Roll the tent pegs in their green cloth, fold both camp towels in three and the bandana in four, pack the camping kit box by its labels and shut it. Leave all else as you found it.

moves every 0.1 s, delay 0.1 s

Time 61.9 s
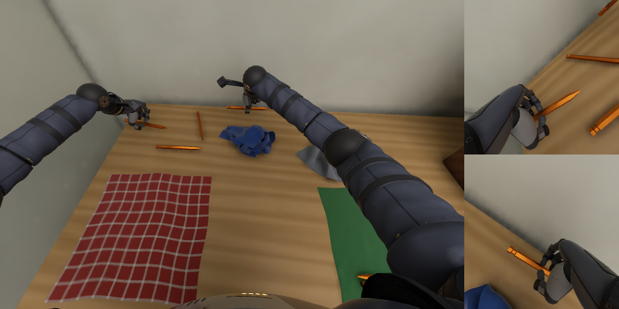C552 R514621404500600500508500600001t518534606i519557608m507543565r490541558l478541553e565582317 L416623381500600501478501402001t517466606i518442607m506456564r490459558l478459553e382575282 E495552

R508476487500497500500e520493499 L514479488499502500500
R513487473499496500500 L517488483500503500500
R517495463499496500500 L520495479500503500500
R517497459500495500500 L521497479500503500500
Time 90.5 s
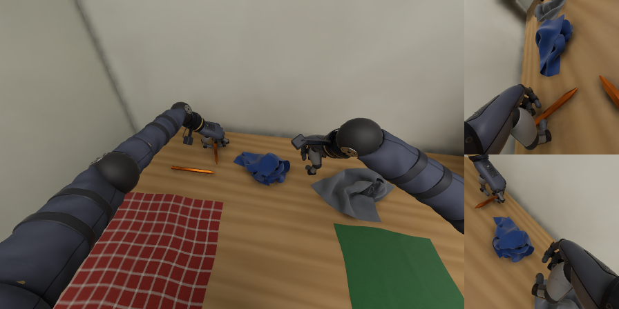C545 R553607344500600500498500600013t517527606i517567608m507544574r490540566l479539559e619583278 L481639397498598520401500488013t517473607i517433608m506457574r490460566l478461560e437579313 E500545

L500506500
L500505500
L500504500
L500504500
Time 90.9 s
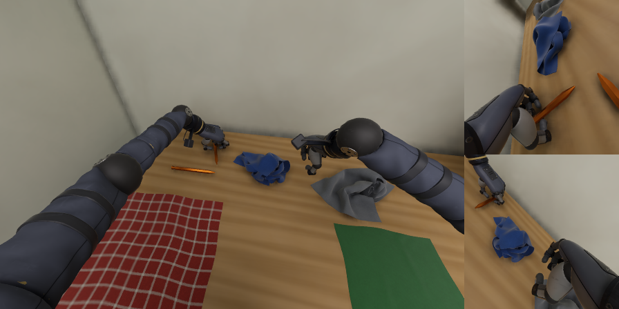C545 R553607344500600500498500600013t517527606i517567608m507544574r490540566l479539559e619583278 L481641397498598520401500488013t517473607i517433608m506457574r490460566l478461560e438580313 E500545

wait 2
Li499499501
hold
Lt500495500i500504501
hold
Li501505501
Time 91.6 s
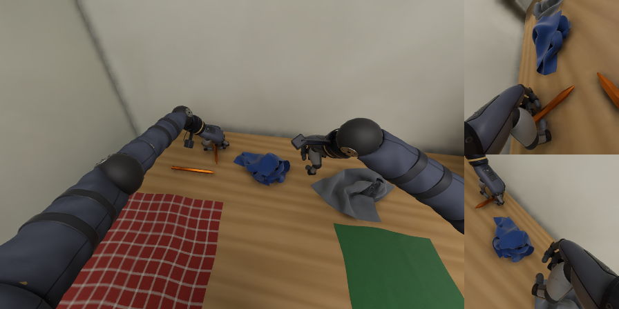C545 R553607344500600500498500600013t517527606i517567608m507544574r490540566l479539559e619583278 L481641397498598520401501488010t517471607i517435608m506457574r490460566l478461560e439580313 E500545

Li501505500
Lt501498500i501505500
Li500505500
Lt500497500i500504501
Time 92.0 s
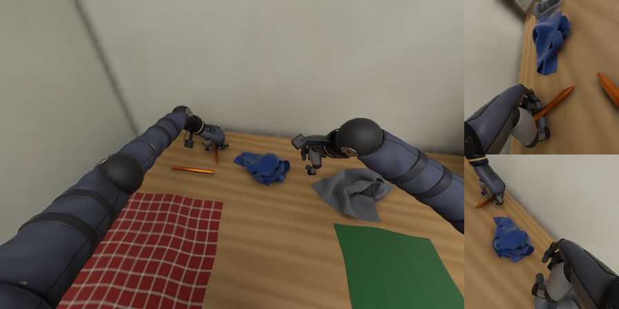C545 R553607344500600500498500600013t517527606i517567608m507544574r490540566l479539559e619583278 L481641397498598520401501488004t517468607i519441607m506457574r490460566l478461560e439580313 E500545

L498499500t500501499i500501500
L499496500t500498498i500502498m500500498r500500498l501500498
L500493500m500500497r500500497
L500490500t501496499i501503499m500500497r500500497l501500497
